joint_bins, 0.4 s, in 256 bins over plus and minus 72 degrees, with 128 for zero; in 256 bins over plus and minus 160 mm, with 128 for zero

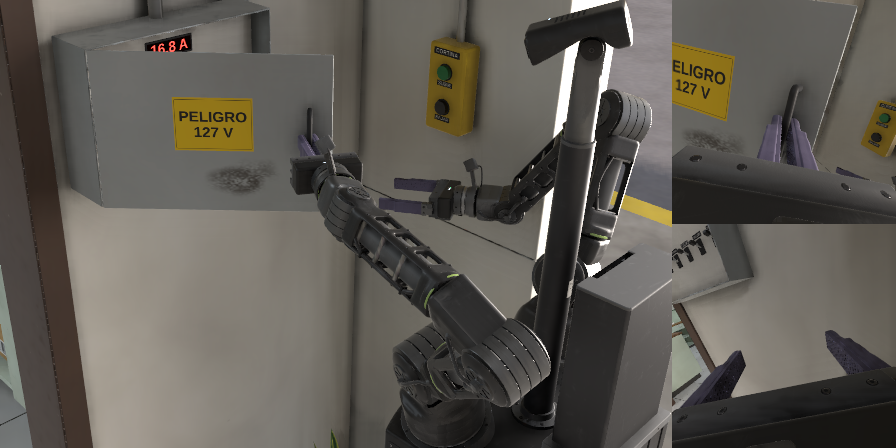R joints -10 -4 -36 145 116 54 17, 520 -212 1084, 90 44 -7, 44 -90 -4, 110. L joints -15 -53 -5 138 50 20 108, 398 161 1349, 87 -49 3, -49 -87 0, 10. Torso joints 532. Camera -681 1180 1974, 62 -63 -47, -70 -71 2

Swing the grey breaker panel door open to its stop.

128 128 128 128 128 128 128 255 134 112 105 122 116 160 124 0 128
